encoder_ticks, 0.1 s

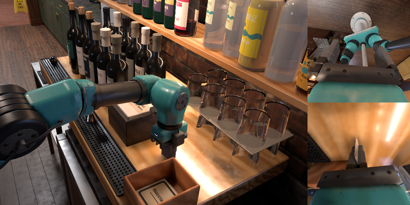R joints 17 33 67 -23 76 -80, 635 -587 29, -2 -5 -100, 93 -37 0, 3. L joints -60 18 81 -10 98 30, 361 -69 316, 0 0 -100, -51 -86 0, 94. Camera 84 -852 577, 74 43 -52, 53 -85 4
2240,2426,2806,1786,2909,1137,3,1366,2257,2973,1934,3160,2386,94

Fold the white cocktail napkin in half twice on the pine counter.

2238,2427,2806,1786,2909,1139,6,1366,2257,2973,1934,3160,2386,94
